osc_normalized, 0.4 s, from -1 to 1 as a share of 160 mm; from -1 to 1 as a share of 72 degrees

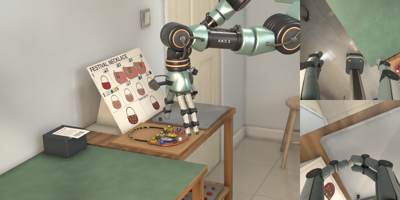R 202 -616 42, 0 0 -100, -36 93 0, 5, tips 0 -12 130, 12 10 131, -12 10 131. L 614 134 243, 0 0 -100, 0 -100 0, 126, tips 0 75 145, 12 -74 147, -12 -74 147. Base. Camera 1195 1283 699, -38 -88 -29, -91 41 -4

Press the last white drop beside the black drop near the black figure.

[0.289, 0.537, 0.002, -0.007, -0.003, 0.090, 0.98, 0.000, 0.000, 0.000, 0.000, 0.000, 0.000, 0.000, 0.000, 0.000, 0.001, 0.002, -0.001, 0.000, 0.000, 0.000, -1.00, 0.000, 0.000, 0.000, 0.000, 0.000, 0.000, 0.000, 0.000, 0.000, 0.000, 0.000, 0.000]
